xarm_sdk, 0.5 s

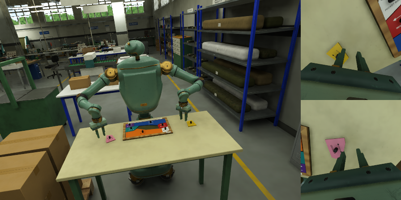R 427 -352 59, 0 0 -100, 48 -87 0, 34. L 364 294 56, 0 0 -100, -78 -62 0, 34. Base. Camera 1559 -68 768, -92 9 -39, 13 99 -9
right.set_servo_cartesian([427.4, -352.2, 59.5, -179.7, 0.2, 29.0])
right.set_gripper_position(260)
left.set_servo_cartesian([364.4, 294.0, 56.0, -179.9, -0.1, -51.5])
left.set_gripper_position(261)
base.move(0.0, 0.0, 0.0)

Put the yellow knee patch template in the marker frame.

right.set_servo_cartesian([427.4, -352.3, 59.3, -179.7, 0.2, 29.0])
left.set_servo_cartesian([369.0, 349.7, 52.5, -179.7, 0.0, -36.6])
base.move(0.2, 0.0, 0.0)
